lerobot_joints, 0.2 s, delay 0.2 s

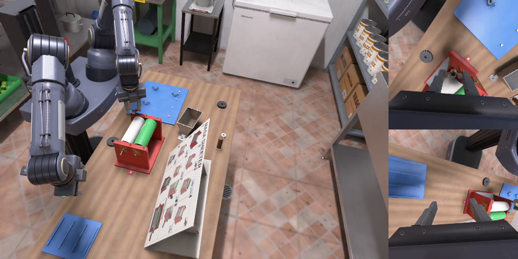R joints 10 35 -56 76 23 90 -83, 355 -492 205, -15 40 -91, -31 85 42, 72. L joints -44 45 5 98 -21 53 11, 352 -98 162, 0 0 -100, 78 62 0, 39. Torso joints 546. Base. Camera 766 -819 933, -13 67 -73, 96 27 8
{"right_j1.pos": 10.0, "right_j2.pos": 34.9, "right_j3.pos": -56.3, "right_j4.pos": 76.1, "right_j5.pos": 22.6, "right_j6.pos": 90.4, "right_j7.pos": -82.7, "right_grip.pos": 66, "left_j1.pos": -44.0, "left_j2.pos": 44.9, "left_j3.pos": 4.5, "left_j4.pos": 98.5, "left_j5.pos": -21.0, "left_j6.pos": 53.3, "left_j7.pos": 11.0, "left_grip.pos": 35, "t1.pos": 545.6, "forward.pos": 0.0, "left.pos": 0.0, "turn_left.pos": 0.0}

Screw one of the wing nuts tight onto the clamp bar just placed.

{"right_j1.pos": 10.0, "right_j2.pos": 34.9, "right_j3.pos": -56.3, "right_j4.pos": 76.1, "right_j5.pos": 22.6, "right_j6.pos": 90.4, "right_j7.pos": -82.7, "right_grip.pos": 66, "left_j1.pos": -36.3, "left_j2.pos": 46.0, "left_j3.pos": 15.2, "left_j4.pos": 98.5, "left_j5.pos": -29.4, "left_j6.pos": 56.3, "left_j7.pos": -26.2, "left_grip.pos": 25, "t1.pos": 545.6, "forward.pos": 0.0, "left.pos": 0.0, "turn_left.pos": 0.0}
